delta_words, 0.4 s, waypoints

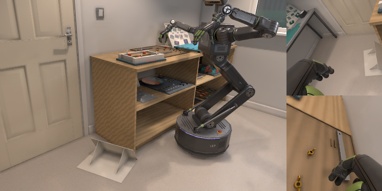R 232 340 2475, -2 100 3, -93 0 -36, 38, tips 15 21 124, 24 74 125, 7 73 125, -10 40 66, -21 39 59. L 386 196 1421, 0 100 0, 99 0 12, 96, tips 15 12 123, 21 -106 124, 4 -106 125, -13 -107 122, -28 -104 102. Base. Camera 1254, 1 37 93, 100 -3 0

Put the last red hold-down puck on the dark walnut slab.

R right 40 down 18 away 88 tipnear 2 cw 4 tipright 1 open 1t500500500m500500500r500500500l500500500 L right 0 B500500500
